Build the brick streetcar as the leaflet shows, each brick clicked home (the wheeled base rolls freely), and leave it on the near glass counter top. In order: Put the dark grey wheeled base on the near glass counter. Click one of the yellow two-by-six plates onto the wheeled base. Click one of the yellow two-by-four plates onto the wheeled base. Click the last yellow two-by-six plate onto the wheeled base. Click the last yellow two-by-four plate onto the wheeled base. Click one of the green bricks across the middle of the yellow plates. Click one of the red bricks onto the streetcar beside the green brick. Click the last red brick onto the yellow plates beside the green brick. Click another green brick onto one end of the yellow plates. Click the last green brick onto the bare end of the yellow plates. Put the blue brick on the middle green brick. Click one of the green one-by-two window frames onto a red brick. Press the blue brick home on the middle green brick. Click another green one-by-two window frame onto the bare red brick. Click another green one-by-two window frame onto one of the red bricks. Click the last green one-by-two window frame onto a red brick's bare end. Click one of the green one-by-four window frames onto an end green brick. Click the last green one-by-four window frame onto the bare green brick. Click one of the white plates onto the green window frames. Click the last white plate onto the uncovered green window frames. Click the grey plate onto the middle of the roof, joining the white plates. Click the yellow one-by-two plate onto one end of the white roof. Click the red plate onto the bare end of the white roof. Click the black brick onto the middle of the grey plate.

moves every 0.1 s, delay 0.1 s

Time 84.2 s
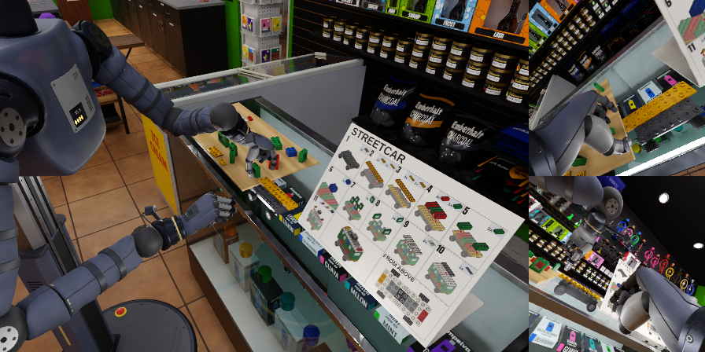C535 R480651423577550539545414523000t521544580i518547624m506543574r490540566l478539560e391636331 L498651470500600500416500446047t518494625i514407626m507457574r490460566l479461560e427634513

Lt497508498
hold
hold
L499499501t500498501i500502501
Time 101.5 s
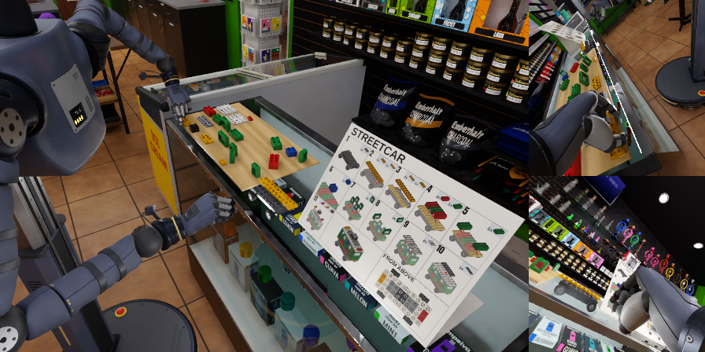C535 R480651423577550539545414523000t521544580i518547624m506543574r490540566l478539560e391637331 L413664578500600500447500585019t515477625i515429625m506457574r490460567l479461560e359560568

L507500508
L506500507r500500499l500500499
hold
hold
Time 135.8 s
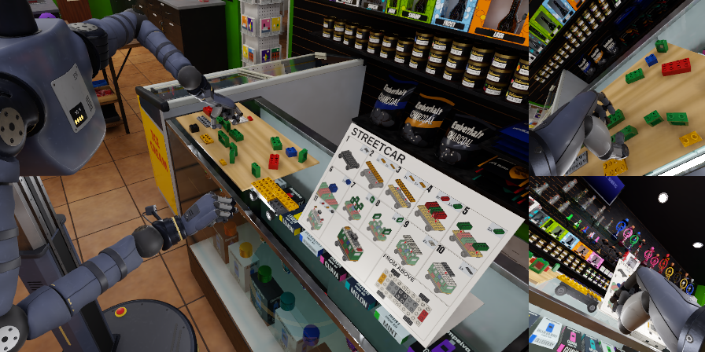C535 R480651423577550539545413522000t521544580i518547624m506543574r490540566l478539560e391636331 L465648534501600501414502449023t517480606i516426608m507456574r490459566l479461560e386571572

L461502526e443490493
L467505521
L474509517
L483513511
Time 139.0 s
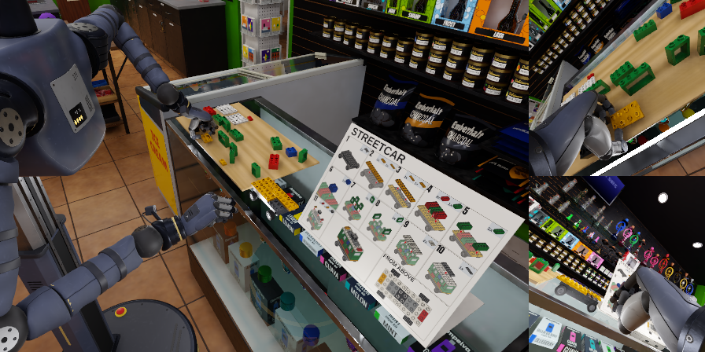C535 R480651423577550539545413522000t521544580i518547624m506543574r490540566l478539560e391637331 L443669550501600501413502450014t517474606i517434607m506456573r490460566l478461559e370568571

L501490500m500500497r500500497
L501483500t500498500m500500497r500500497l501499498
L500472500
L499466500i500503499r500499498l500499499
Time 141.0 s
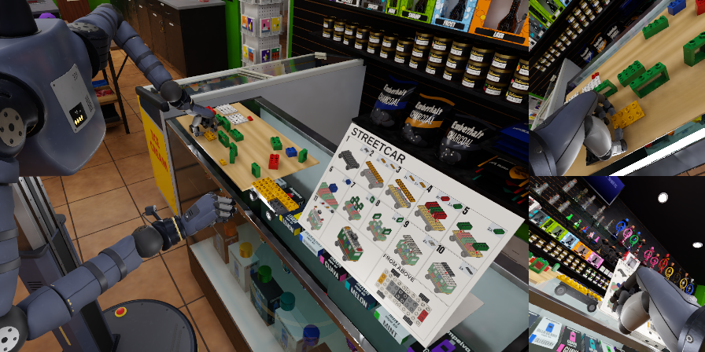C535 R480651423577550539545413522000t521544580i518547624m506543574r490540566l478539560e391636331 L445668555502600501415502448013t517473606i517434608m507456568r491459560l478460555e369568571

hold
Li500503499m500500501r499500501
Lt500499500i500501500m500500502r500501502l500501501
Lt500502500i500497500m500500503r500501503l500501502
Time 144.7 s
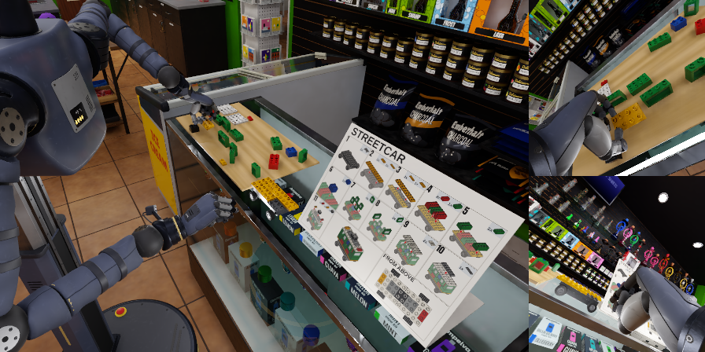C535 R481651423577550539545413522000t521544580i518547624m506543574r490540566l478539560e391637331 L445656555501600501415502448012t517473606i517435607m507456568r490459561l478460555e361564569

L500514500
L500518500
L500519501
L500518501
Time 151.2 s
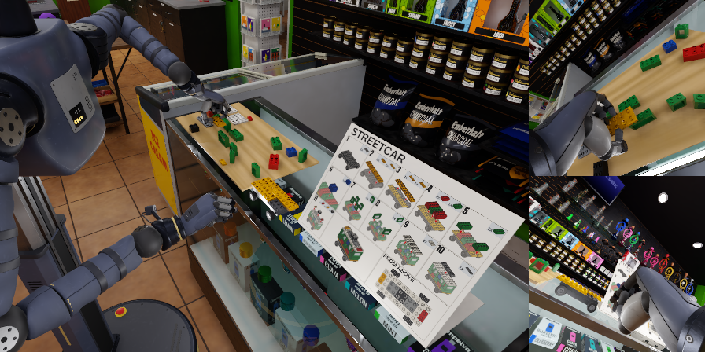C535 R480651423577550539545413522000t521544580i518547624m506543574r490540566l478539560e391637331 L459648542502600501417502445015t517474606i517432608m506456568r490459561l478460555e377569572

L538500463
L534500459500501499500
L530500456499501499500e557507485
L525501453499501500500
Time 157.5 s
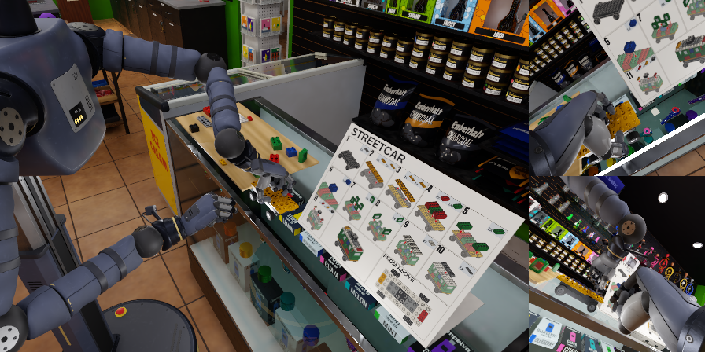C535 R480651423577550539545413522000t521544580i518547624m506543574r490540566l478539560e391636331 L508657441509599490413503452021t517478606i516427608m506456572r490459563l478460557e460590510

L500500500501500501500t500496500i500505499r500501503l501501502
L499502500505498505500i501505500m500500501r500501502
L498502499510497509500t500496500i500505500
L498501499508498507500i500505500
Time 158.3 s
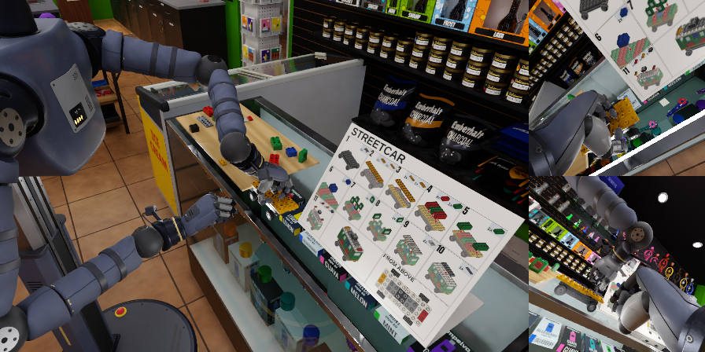C535 R481651423577550539545413522000t521544580i518547624m506543574r490540566l478539560e391636331 L507658441500600500414500449011t517473606i518437608m506456574r490460566l479461559e462590504

L500507500t500496500i500505500
L499507499t500496500
L498509500t500500499i500499501
L498511501t501493496i501506497m500500499r500500498l500500499
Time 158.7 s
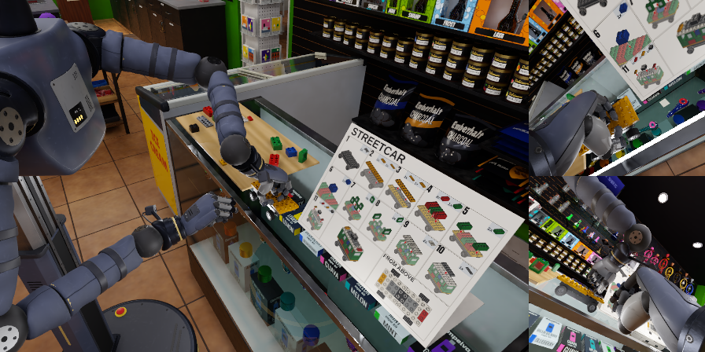C535 R480651423577550539545413522000t521544580i518547624m506543574r490540566l478539560e391636331 L508660442501600500414501449004t517469607i519443607m506456574r490460566l479461559e461591503

L498512501t501490495i501509496m500500497r500500497l500500497
L498514501t501491496i501507498r500500497
L500514503t501491497i501505500m500500497r500500497l501500498
L500514503m500500497l500499498
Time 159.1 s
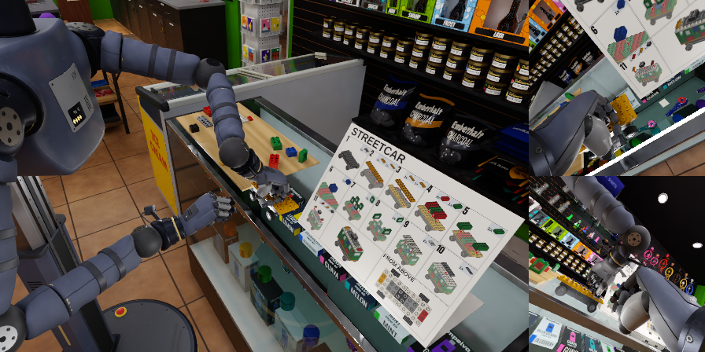C535 R480651423578550539545413522000t521544580i518547624m506543574r490540566l478539560e391636331 L507661441501600500414501449000t518466605i520449602m506456571r490460563l479461557e461592503

L500513503m500500497r500499498
L501510503t499495498i499501502
L501507502t499498499i499499503
L502504502t500499499i499498503e501497500
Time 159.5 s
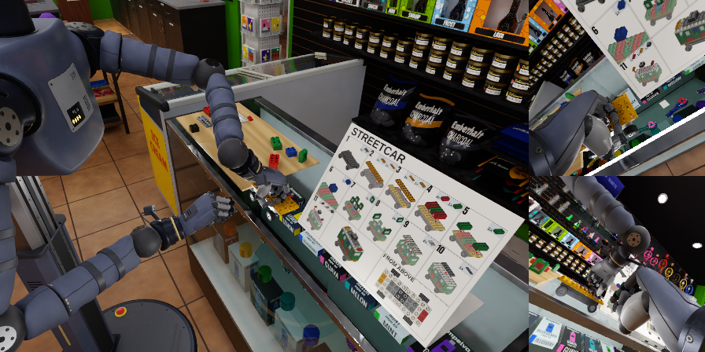C535 R480651423578550539544413522000t521544580i518547624m506543574r490540566l478539560e391636331 L507661441502600500414502449000t518465605i520449603m506456568r490459561l478460555e461592503

L502501502m500500501
L502498502t500499499
L501495501t500498499i500501502
L500491500t500496499m500500499
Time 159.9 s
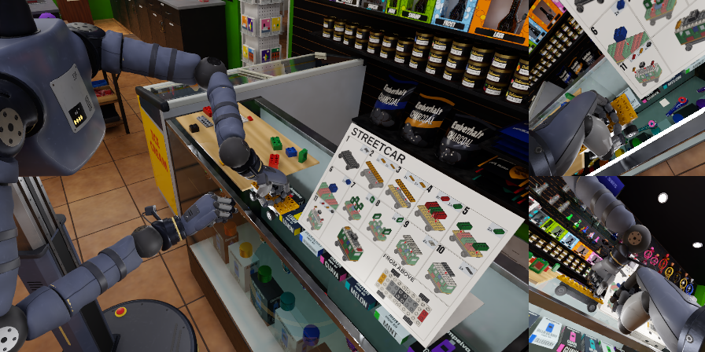C535 R480651423577550539545413522000t521544580i518547624m506543574r490540566l478539560e391636331 L507661441500600500414500449000t518465605i520448605m507456569r490459561l478460555e461591503

L500488500t500499502i499496502m500500506r500501505l500501504
L500486500
L499486501
L496488506
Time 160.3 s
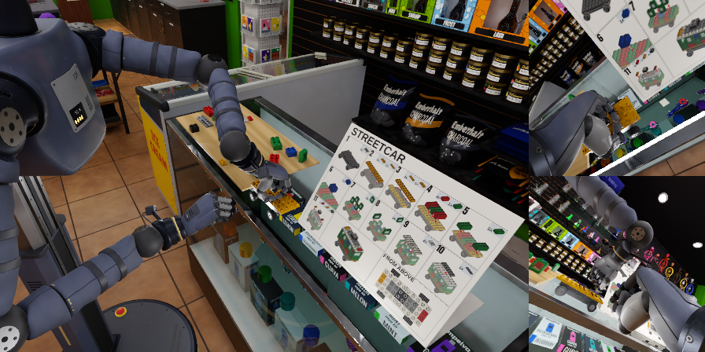C535 R480651423577550539545413522000t521544580i518547624m506543574r490540566l478539560e391636331 L507656442500600500414500449000t518463606i519445608m507457573r490460565l478461558e462589504

L493490512l501500501
L491493517
L490495518e497494518
L493498511
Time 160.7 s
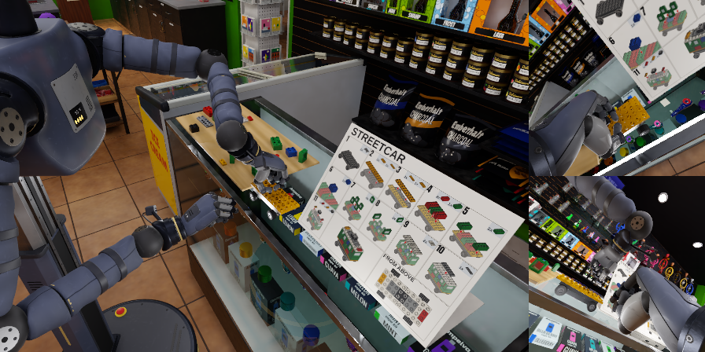C535 R481651423577550539545413522000t521544580i518547624m506543574r490540566l478539560e391636331 L505652446500600500414500449000t518463607i519444608m507456575r490460566l479461560e461587510

L497500503
hold
L500500499
Li500499500
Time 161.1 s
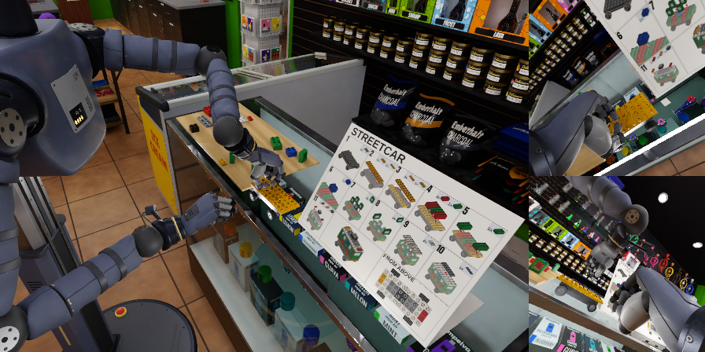C535 R480651423577550539545413522000t521544580i518547624m506543574r490540566l478539560e391637331 L503651449500600500414500449000t518463607i519444608m507456575r490460566l479461560e461586513

Lt500503504i499495506
Lt500516514i497480516
Lt500535517i496463516
L500500500t498541511i498462508
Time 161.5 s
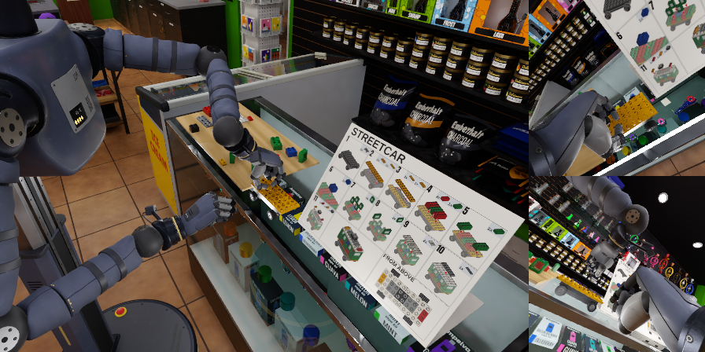C535 R480651423577550539545413522000t521544580i518547624m506543574r490540566l478539560e391637331 L503651449500600500414500449007t518468613i517436617m507456575r490460566l479461560e461586513

Lt499530503i500473499
Lt498516498
hold
hold
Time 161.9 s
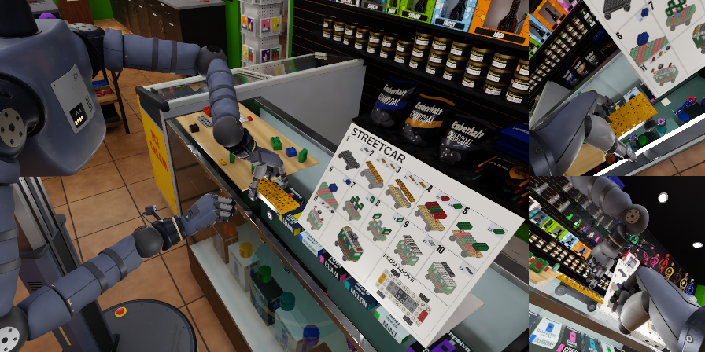C535 R480651423577550539545413522000t521544580i518547624m506543574r490540566l478539560e391637331 L503651449500600500414500449068t517510624i515396624m507456575r490460566l479461560e461586513

L501498511500497500500t499495501i500504501
L502496523500493500500t499489501i500512501
L503496535500489500500t500487501i500512500
L504497541500486500500t500494501i500502500m500500499e492495523
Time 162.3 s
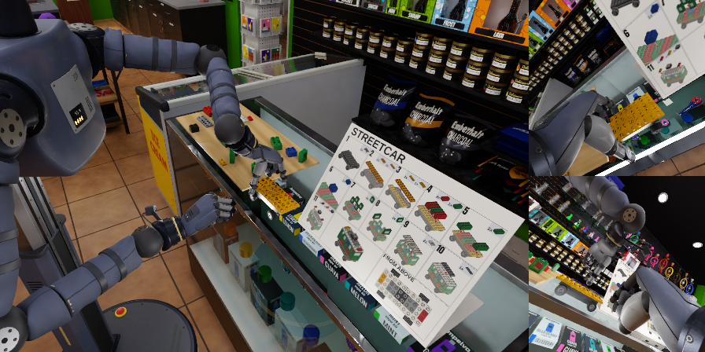C535 R481651423577550539545413522000t521544580i518547624m506543574r490540566l478539560e391637331 L503651453500600500416500445061t515506624i515403626m507456575r490460566l479461560e460585516

L504499544500484500500t501479500i501516500m500500497r500500498l500500498
L504499543500482500500t500498500i500502500m499500500r499500500l499500500
L503499541500482500500t500484499i501517499m500500499r500500499l500500499
L503499539500482501500t499507499i499493499m500500501r500500501l500500501
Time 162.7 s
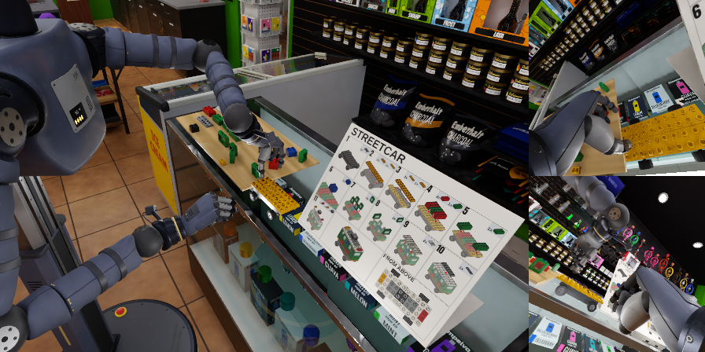C535 R480651423577550539545413522000t521544580i518547624m506543574r490540566l478539560e391637331 L505650471500600499431500427037t516489625i516417626m506456573r490460565l479461559e456584526

L503500538501482501500m500500501e493498513
L504499538501481500500e494498511
L504498537500481500500e493498512
L503499537500482500500i500499500e493500511
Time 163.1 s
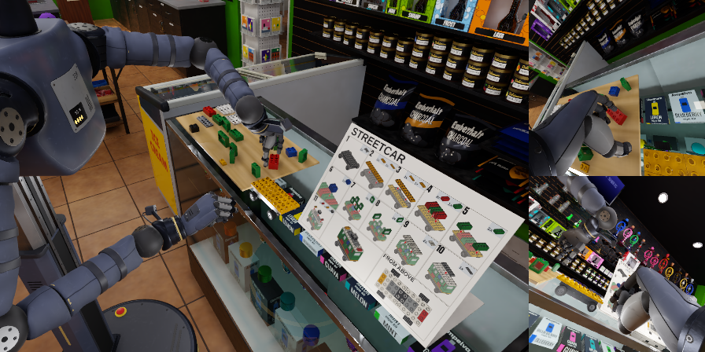C535 R480651423577550539545413522000t521544580i518547624m506543574r490540566l478539560e391637331 L507649488500600500453500412046t515495624i515411626m506456574r490460566l478461560e452584532

L503499538501482500500e493498511
L504499538500482500500
L504499539500482500500
L504499541500482500500
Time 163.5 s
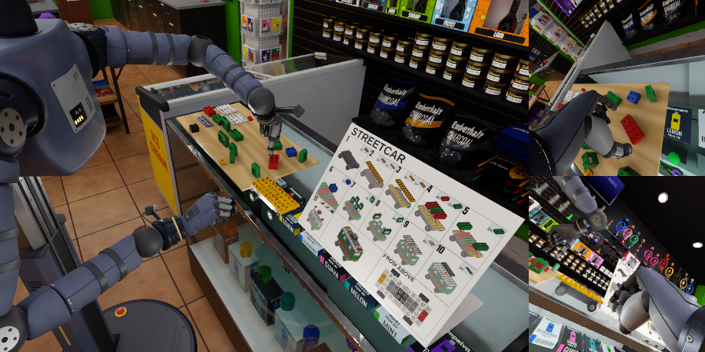C535 R480651423577550539545413522000t521544580i518547624m506543574r490540566l478539560e391637331 L508649504500600500479500402048t515496624i515410626m506456574r490460566l478461560e449584537

L504499542500482500500
L504499541501484500500
L503500537501487500500e496497506
L502501531500490500500e497496505
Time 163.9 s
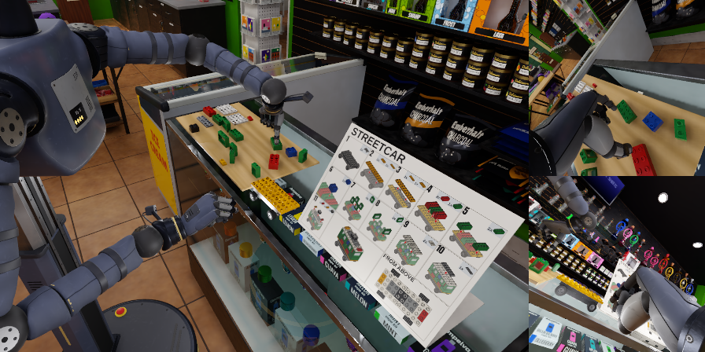C535 R480651423577550539545413522000t521544580i518547624m506543574r490540566l478539560e391637331 L510649522500600500505500400048t515496624i515410626m506456574r490460566l478461560e446584541

L502503523500492500500
L501505516500495500500
L501504508
hold
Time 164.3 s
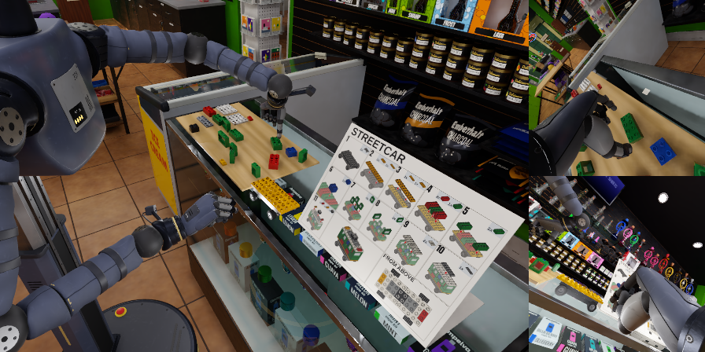C535 R480651423577550539545413522000t521544580i518547624m506543574r490540566l478539560e391636331 L511650532500600499517499401048t515496624i515410626m506456574r490460566l478461560e445584542

hold
hold
hold
L499510500501499500500
L499521500
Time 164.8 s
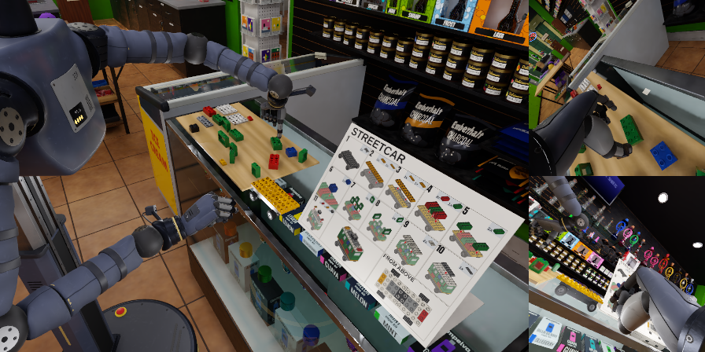C535 R480651423577550539545413522000t521544580i518547624m506543574r490540566l478539560e391636331 L511650533500600500517500401048t515496624i515410626m506456574r490460566l478461560e445584542

L499527499
L500525499
L499520500
L499514500
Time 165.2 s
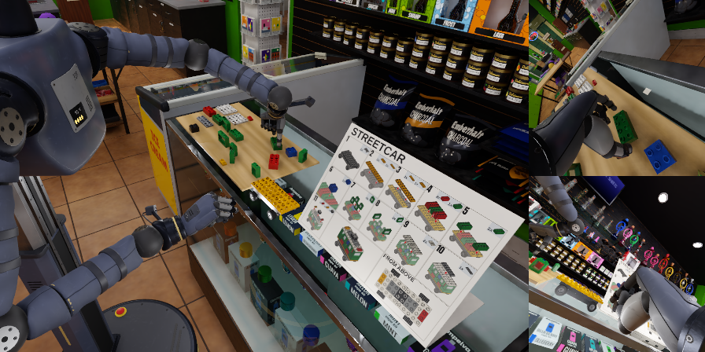C535 R481651423577550539545413522000t521544580i518547624m506543574r490540566l478539560e391636331 L511660533499600500518500402048t515496624i515410626m506456574r490460566l478461560e445589540

hold
L500502500
hold
hold
Lt500495500i500503500
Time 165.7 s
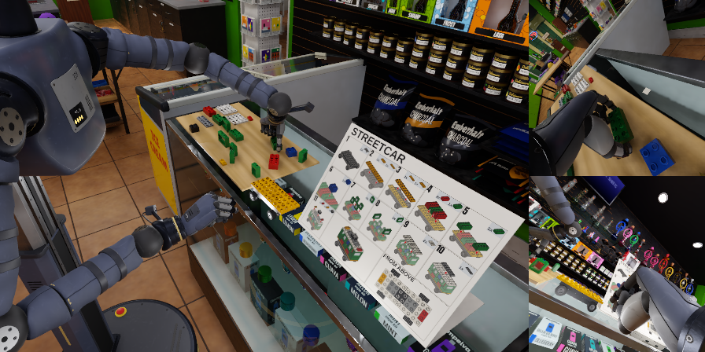C535 R480651423577550539545413522000t521544580i518547624m506543574r490540566l478539560e391636331 L510664533500600500518500402048t515496624i515410626m506456574r490460566l478461560e445591539

Li500504500
Lt500495500i500504500
Lt500495500i500504500
Li500504500
Lt501492500i501508500
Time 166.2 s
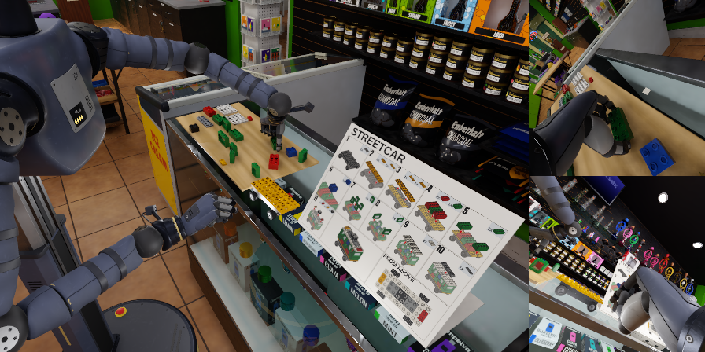C535 R480651423577550539545413522000t521544580i518547624m506543574r490540566l478539560e391636331 L510664533500600500518500402040t515490624i515415626m506456574r490460566l478461560e445591539

Lt501475497i502525497m500500497r500499498l501500498
Lt500494500i500506500m500500499r500499500l501500500
Lt501480497i502519497m500500498r500500498l501500498
Lt502474495i503525495m500500497r500500497l501500497
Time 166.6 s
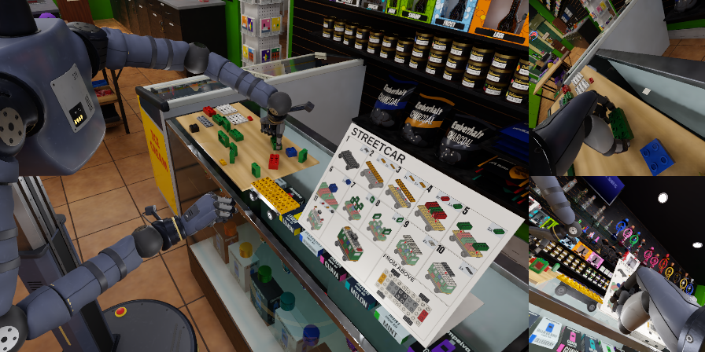C535 R480651423577550539545413522000t521544580i518547624m506543574r490540566l478539560e391636331 L511663533500600501518501402035t515487624i515418626m506456573r490459565l479461559e446590539

Lt501481497i501519497
Lt501486498i501514498m500500497r500500497l501500498
Lt501489499i500511499m500500497r500500497l500500498
L500499500t501492500i501508500m500500497l500500498
L500495500t500493500i500507500m500500497r499500497l500499498
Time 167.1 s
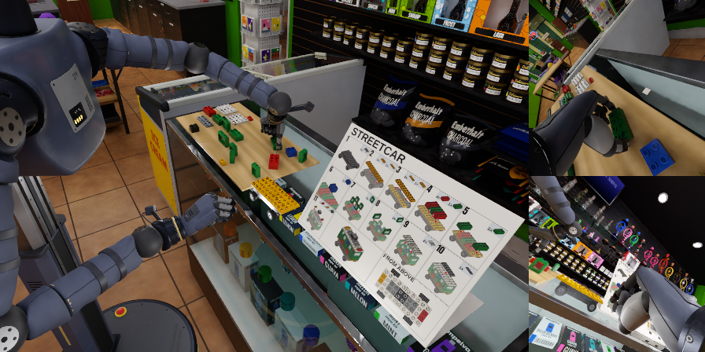C535 R480651423577550539545413522000t521544580i518547624m506543574r490540566l478539560e391636331 L510663533500600500518500402034t515487624i515419625m506456568r491460561l479461555e445590539

L500488500t500494500i500506500r499499499
L500481500t500495500i500504500m500500501l500499500
L500475500t500496500m500500503r500499502l500500502e500486506
L500474500i500504500m500500503r500500503
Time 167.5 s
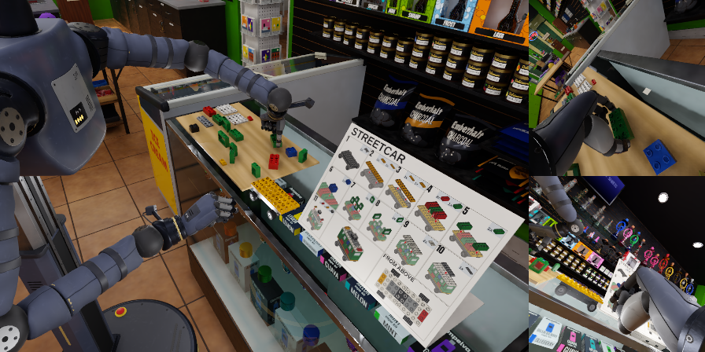C535 R481651423577550539545413522000t521544580i518547624m506543574r490540566l478539560e391636331 L510659533500600500518500402036t515488625i515418626m506456566r490459559l478460553e445588540

L500483500t501494500i501506500m500500503l501500502
L500494500t501489499i501510499m500500501r500500501
Lt501483498i502516498m500500498r500500498l501500499
Lt501476496i502523496l500500498
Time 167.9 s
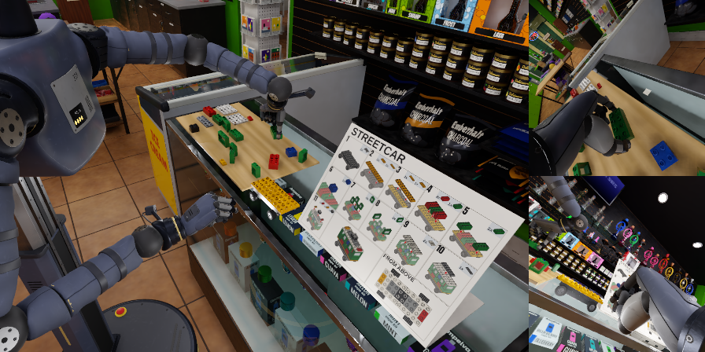C535 R480651423577550539545413522000t521544580i518547624m506543574r490540566l478539560e391637331 L510652533500600500518500402038t515489625i515417626m506456570r490459562l479460556e445585542

L500499499m500500497r500500497
L500492493500503500500t501478497i502521497m500500497r500499497l500499498
L499486484500506500500t501480497i502519498m500500497l501499498
L499487472500510500500t501481498i501518498r500499498l500499498
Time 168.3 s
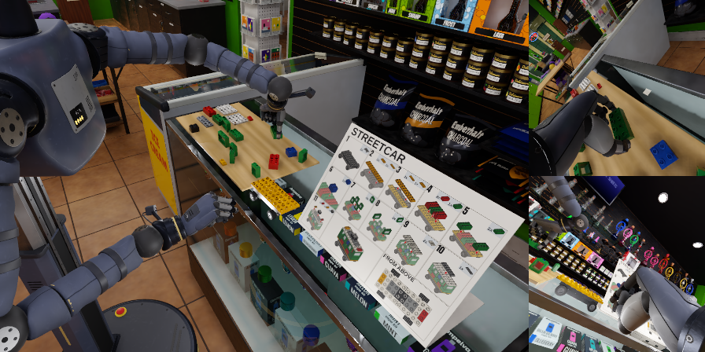C535 R480651423577550539545413522000t521544580i518547624m506543574r490540566l478539560e391637331 L510651532500600500516500401038t515489625i515417625m506456566r490459558l478460553e445584542

L498492462500514500500t501482498m500499498r500499498
L498497457499516500500i501517498l500499499e507498492
L498500457499517500500t501483498e507499491
L498501458500518500500i502516499e508501489
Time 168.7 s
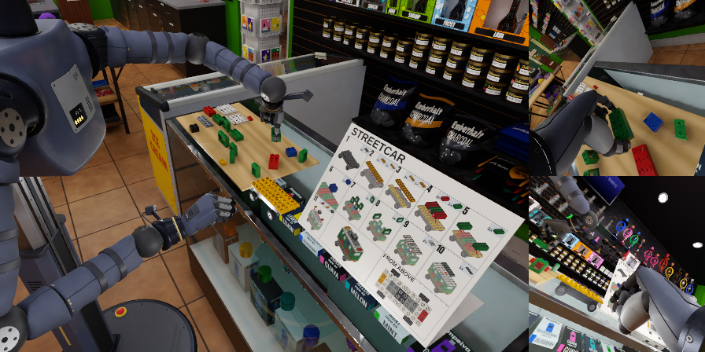C535 R480651423577550539545413522000t521544580i518547624m506543574r490540566l478539560e391637331 L510647517500600500498500400038t515489625i515417625m506455563r490457556l478459551e447583540

L498502460500518500500e508501489
L498501461499518500500e508500489
L498500463499518500500e507499490
L498501463499518500500
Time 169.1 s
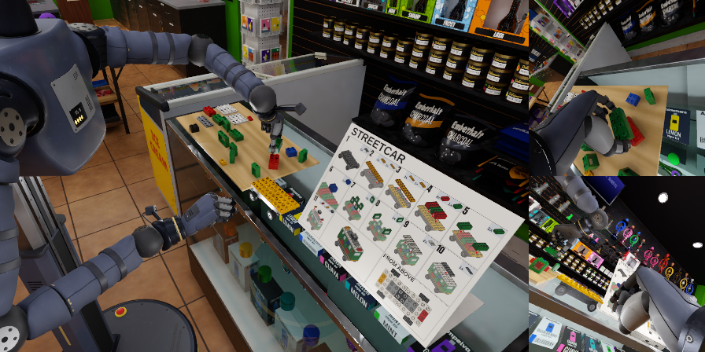C535 R480651423577550539545413522000t521544580i518547624m506543574r490540566l478539560e391637331 L509647500500600500471500404038t515489624i515416625m506455563r490457556l478458551e450583536

L498501463499518500500
L499501462499518500500
L499501461500518500500
L498501460500518500500e510498483
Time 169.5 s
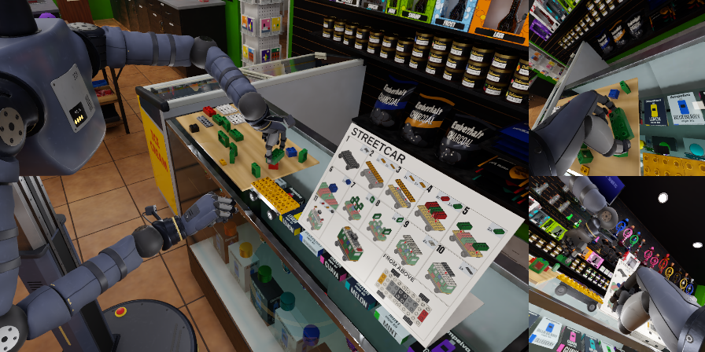C535 R480651423577550539545413522000t521544580i518547624m506543574r490540566l478539560e391636331 L508648484500600499447499415038t515489624i515416625m506455563r490457556l478458551e453584530

L497501459499518500500t501485499e510498482
L498501459499517500500e509500481
L498503460500516500500e509501479
L499505465500513500500
